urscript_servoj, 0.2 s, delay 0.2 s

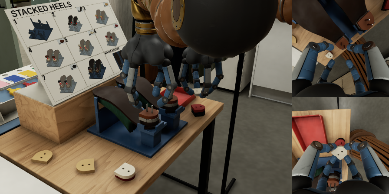R joints 9 -16 15 97 4 -83 -152, 360 -410 96, -1 0 -100, -61 79 1, 42, tips 0 -31 179, 31 0 179, 0 31 178, -30 0 178. L joints -35 6 -15 87 1 -93 134, 417 -132 175, 0 1 -100, -9 -100 -1, 65, tips 0 42 179, 43 0 179, 0 -42 179, -43 0 179. Torso joints 802. Camera 59 504 529, 45 -78 -44, -87 -49 -1
servoj([0.1601, -0.2764, 0.2702, 1.6990, 0.0722, -1.4423, -2.6560]) # right
rq_move(200) # right
set_thumb([0.000, -0.031, 0.179]) # right
set_index([0.031, 0.000, 0.179]) # right
set_middle([0.000, 0.031, 0.178]) # right
set_ring([-0.030, 0.000, 0.178]) # right
servoj([-0.6041, 0.1034, -0.2622, 1.5232, 0.0223, -1.6240, 2.3464]) # left
rq_move(170) # left
set_thumb([0.000, 0.042, 0.179]) # left
set_index([0.043, 0.000, 0.179]) # left
set_middle([0.000, -0.042, 0.179]) # left
set_ring([-0.043, 0.000, 0.179]) # left
set_torso([0.802])

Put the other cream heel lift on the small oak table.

servoj([0.1491, -0.2652, 0.2830, 1.6184, 0.0732, -1.3620, -2.7051]) # right
rq_move(219) # right
set_thumb([0.000, -0.021, 0.174]) # right
set_index([0.018, -0.002, 0.173]) # right
set_middle([0.000, 0.018, 0.173]) # right
set_ring([-0.018, 0.000, 0.173]) # right
servoj([-0.6935, 0.1444, -0.1937, 1.4323, 0.0277, -1.5718, 2.3655]) # left
rq_move(171) # left
set_index([0.042, 0.000, 0.179]) # left
